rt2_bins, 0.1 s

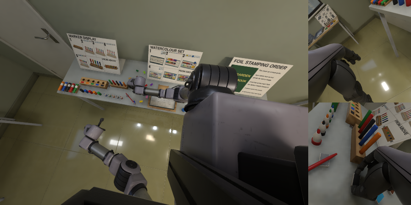R 447 -436 16, 0 0 -100, 92 -38 0, 14, tips 14 26 124, 22 65 125, 5 44 72, -11 40 64, -27 38 57. L 622 -23 60, 0 0 -100, -100 0 0, 96, tips 15 12 123, 26 -105 124, 5 -106 125, -16 -106 122, -40 -102 103. Base. Camera 170 -51 887, 6 -31 -95, -98 -19 0

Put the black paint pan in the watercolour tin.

0 123 130 137 129 128 120 255 128 129 128 128 127 128 128 128 127 128 128 127 128 128 128 128 128 128 128 128 128 0 128 128 128 128 128 128 128 128 128 128 128 128 128 128 128 128 128 128
